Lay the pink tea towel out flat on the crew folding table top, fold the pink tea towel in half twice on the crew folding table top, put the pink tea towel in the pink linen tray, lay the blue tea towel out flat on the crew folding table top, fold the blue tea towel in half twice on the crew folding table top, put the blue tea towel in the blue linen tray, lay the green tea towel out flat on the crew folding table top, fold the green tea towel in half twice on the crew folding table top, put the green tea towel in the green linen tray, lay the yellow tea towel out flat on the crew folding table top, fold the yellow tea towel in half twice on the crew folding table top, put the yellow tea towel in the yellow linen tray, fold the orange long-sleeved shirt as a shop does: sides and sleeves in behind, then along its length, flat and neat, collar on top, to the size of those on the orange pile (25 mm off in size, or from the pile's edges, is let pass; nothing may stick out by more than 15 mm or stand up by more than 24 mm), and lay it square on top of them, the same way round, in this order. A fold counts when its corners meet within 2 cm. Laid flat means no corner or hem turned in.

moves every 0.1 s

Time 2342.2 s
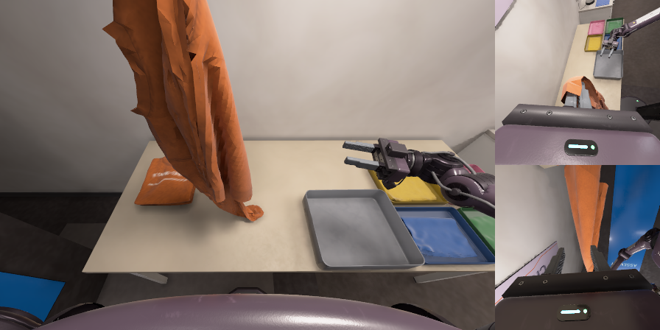C550 R566584337403500525475500403050e631552239 L476487343567567533512534407003e404494266 E500550

L495499498507510509500e522480487
L494499498508511508500
L494499498508511508500
L495499498507511508500
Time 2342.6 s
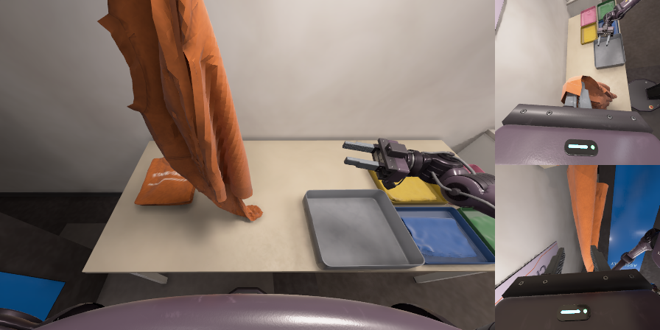C550 R566584337403500525475500403050e631552239 L474486343563571530492545411003e411487261 E500550

L495499499507512508500
L496499499508512508500
L495499498508512507500
L494499497507512507500
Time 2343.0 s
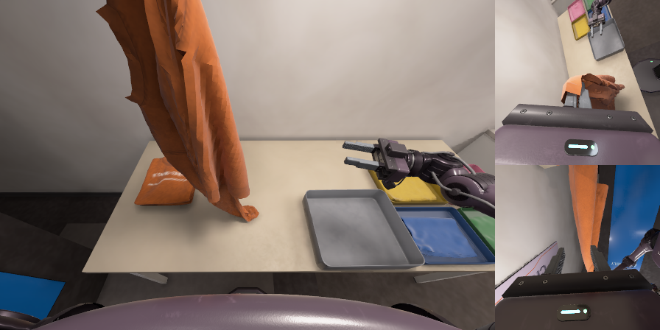C550 R566585337403500525475500403050e631552239 L473485343560575527473551418003e418483258 E500550

L494499498507511508500
L495498498508511508500
L496498499508512507500
L495499499508512507500
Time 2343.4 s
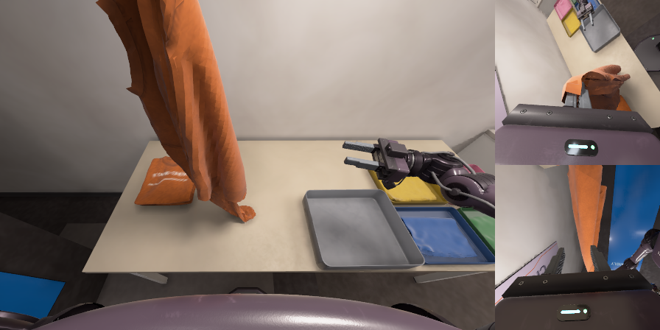C550 R566584337403500525475500403050e631552239 L471484343555580525451555433003e424480256 E500550

L495500499508512507500
L496499498508512506500
L497499498508512505500
L497500498508512505500
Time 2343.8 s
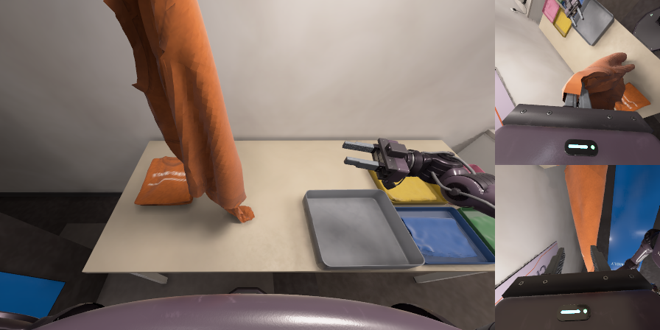C550 R566584337403500525475500403050e631552239 L470484344552582525436557448003e426479255 E500550

L497501498508513504500
L498501498508512503500
L498500498505507502500
hold
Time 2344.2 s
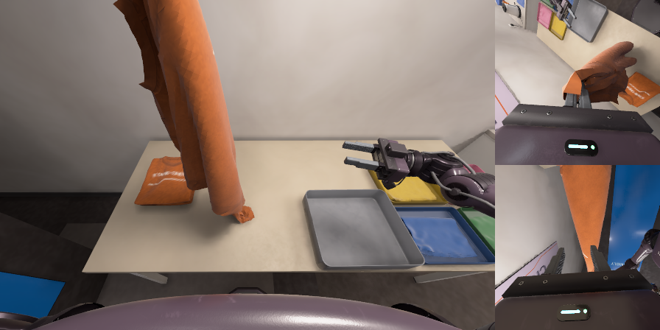C550 R566584337403500525475500403050e631552239 L470484344552582525426557465003e425480254 E500550

hold
hold
hold
hold
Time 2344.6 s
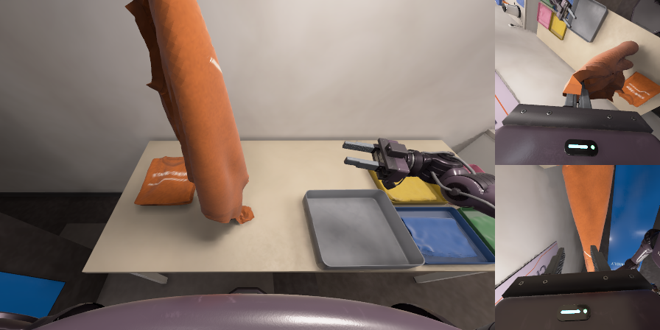C550 R566584337403500525475500403050e631552239 L470484344552582525426557465003e425479254 E500550

L496501497
L496502497
hold
hold
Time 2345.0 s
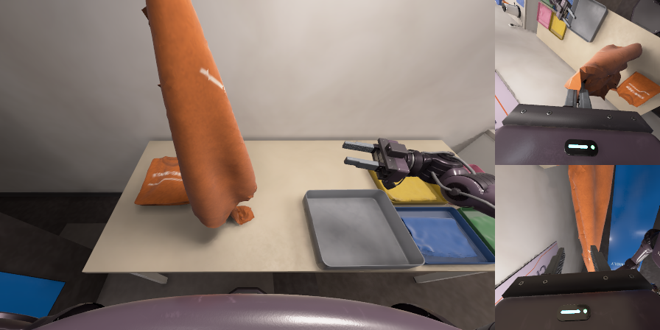C550 R566584337403500525475500403050e631552239 L469484343552582525426557465003e424480254 E500550

hold
L498500498504506501500
L498500497507512503500
L498500497508513504500
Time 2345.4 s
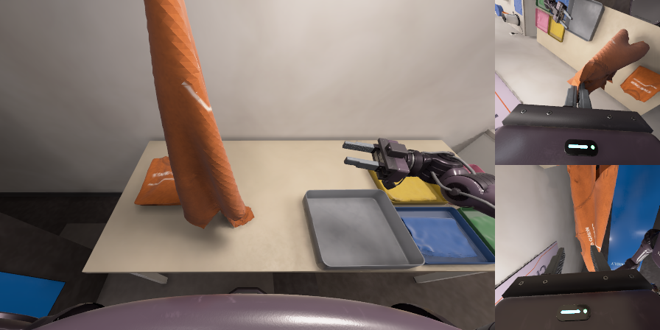C550 R566584337403500525475500403050e631552239 L469484343552582524421557478003e424480253 E500550

L498501497508513503500e505500504
L498501498509513503500e505500505
L499500498509513504500
L499500498508513504500
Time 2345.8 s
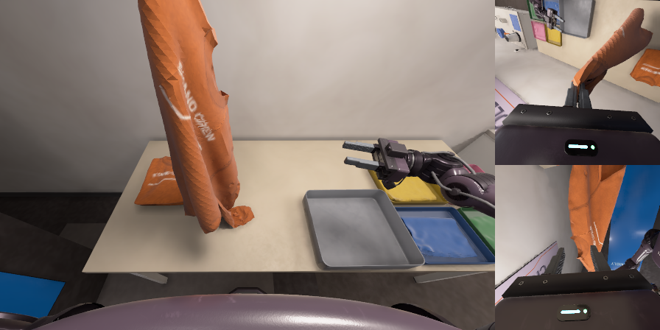C550 R566584337403500525475500403050e631552239 L469484343552582525415553501003e424480253 E500550

L499500497508513504500e504500504
L498501497508513503500e505500505
L498501497509513503500e504500504
L498500498509513503500
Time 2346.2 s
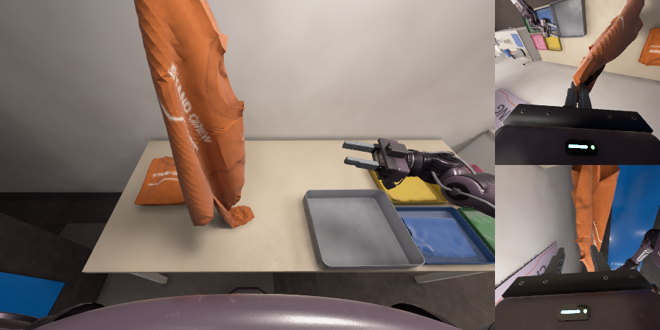C550 R566584337403500525475500403050e631552239 L469484343552582525415547525003e424480253 E500550

L498500498508513503500
L498500498508513503500
L498500498509513502500e499501504
L498500498510512501500e498501504
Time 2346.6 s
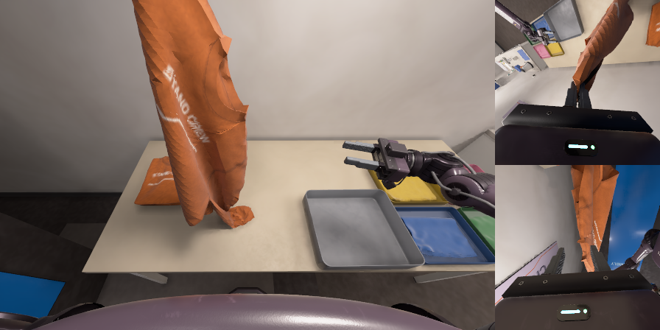C550 R566584337403500525475500403050e631552239 L469484343554580525421539547003e422480253 E500550

L498501498509512501500e497502503
L498501498509513502500e496502503
L498501498509513502500e496502503
L498500497510513501500e496502503
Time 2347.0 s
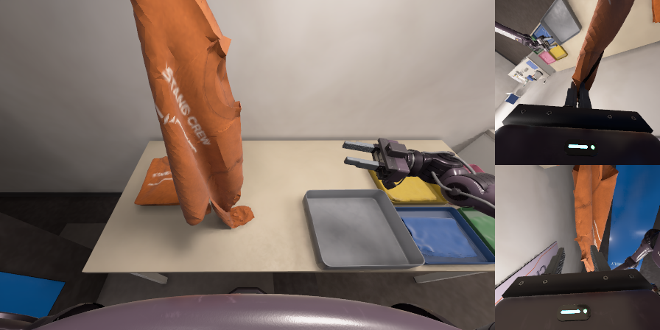C550 R566584337403500525475500403050e631552239 L469484343556579525431529566003e419481253 E500550

L498500497510513501500e496502503
L498501498509513501500e496502503
L498500498509513502500e496502503
L498500498509512502500e497502503
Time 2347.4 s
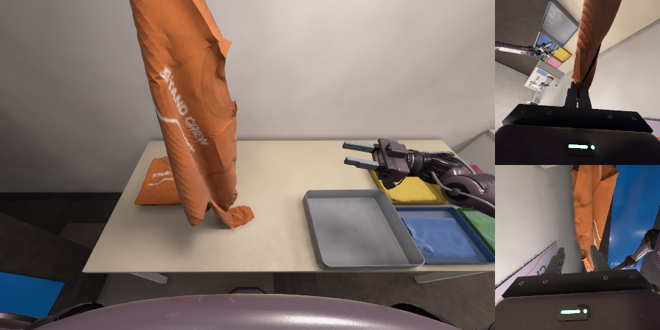C550 R566584337403500525475500403050e631552239 L469484343559577525443518580003e416482253 E500550

L499500498509512501500
L499500497509512501500
L498500497508511501500
L498500498506509501500
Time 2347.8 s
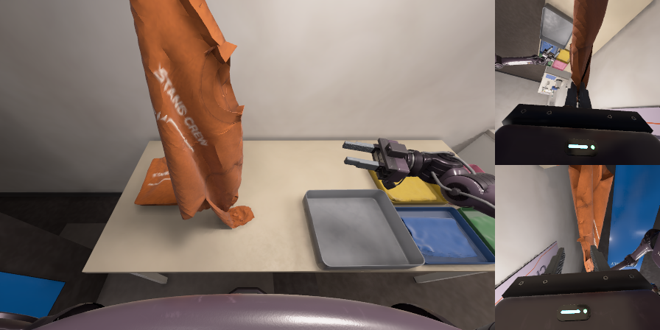C550 R566584337403500525475500403050e631552239 L469484343562575524460505591003e413484253 E500550

L498501498505507501500
L498501498504505500500
L498500498502503500500
hold
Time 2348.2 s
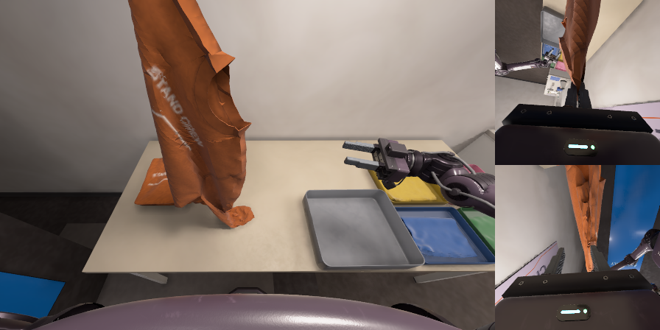C550 R566584337403500525475500403050e631552239 L469484343563574523466500594003e412484253 E500550

hold
hold
hold
hold
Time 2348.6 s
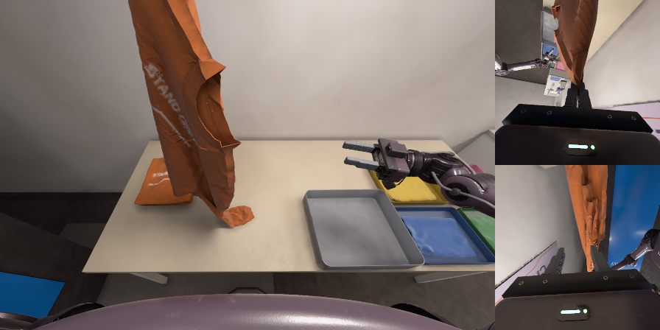C550 R566584337403500525475500403050e631552239 L469484343563574523466500594003e412484253 E500550

hold
hold
hold
hold
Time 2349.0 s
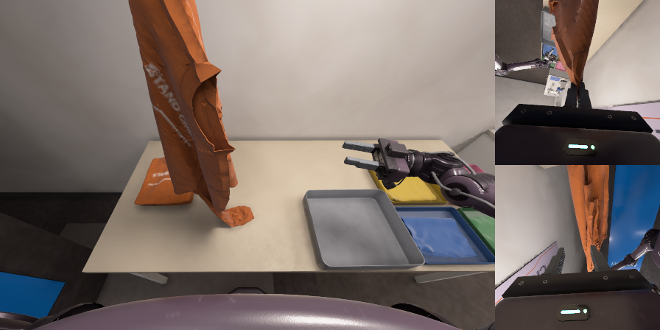C550 R566584337403500525475500403050e631552239 L469484343563574523466500594003e412484253 E500550

hold
hold
hold
hold
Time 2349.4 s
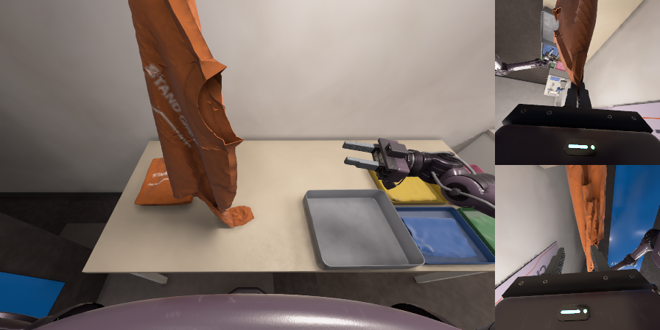C550 R566584337403500525475500403050e631552239 L469484343563574523466500594003e412484253 E500550

hold
hold
hold
hold
